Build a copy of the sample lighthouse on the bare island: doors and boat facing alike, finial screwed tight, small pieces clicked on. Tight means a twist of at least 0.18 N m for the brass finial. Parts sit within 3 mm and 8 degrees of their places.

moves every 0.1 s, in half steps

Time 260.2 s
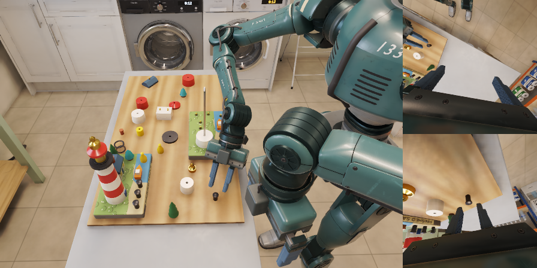C546 R509675364476581446591500459031e518614466 L527617307500600500527500404110e589554266

hold
hold
hold
R495514496
R493526492
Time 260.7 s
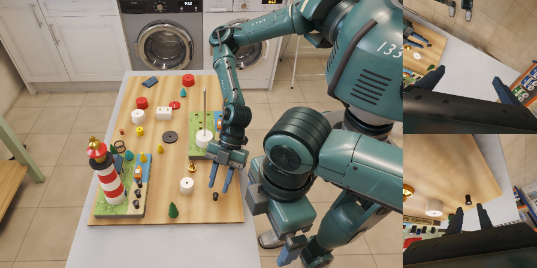C546 R509675363476581446591500458031e518615465 L527617307500600500527500404110e589554266

R493530490
R494524491e500506487
R498514493
hold
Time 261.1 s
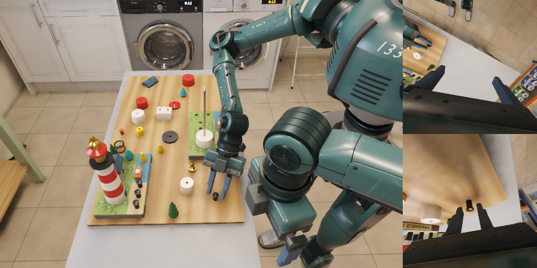C546 R508680361476581446591500459031e518616463 L527617307500600500527500404110e589554266

hold
R500500500500500500468
hold
hold
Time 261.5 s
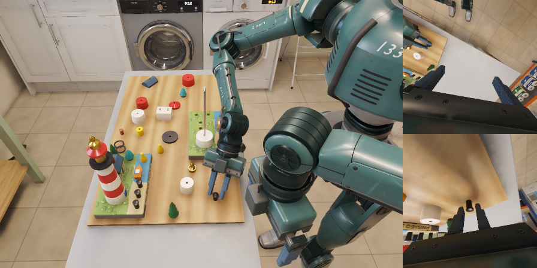C546 R508681361476581446591500459021e518617463 L527617307500600500527500404110e589554266

hold
hold
hold
R502498501
R502484501
